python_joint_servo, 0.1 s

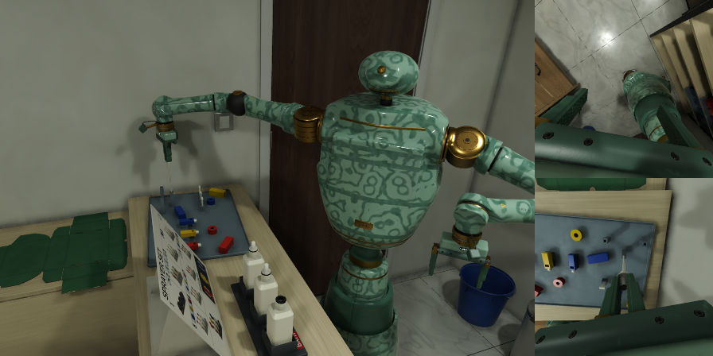R joints 78 107 -86 48 133 -102 5, 105 -811 1078, 0 0 -100, -54 -84 0, 11. L joints 46 74 -61 144 103 -108 101, 269 282 991, 0 0 -100, 0 -100 0, 110. Torso joints 408. Base. Camera 1287 182 1694, -82 -38 -42, -43 90 1
right.servo_j([1.366, 1.873, -1.506, 0.842, 2.319, -1.778, 0.087])
right.gripper.move(0.011)
left.servo_j([0.799, 1.294, -1.065, 2.507, 1.799, -1.888, 1.763])
left.gripper.move(0.110)
torso.move(0.408)
base.move(0.000, 0.000, 0.000)

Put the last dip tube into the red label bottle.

right.servo_j([1.343, 1.877, -1.427, 0.836, 2.319, -1.845, 0.119])
right.gripper.move(0.000)
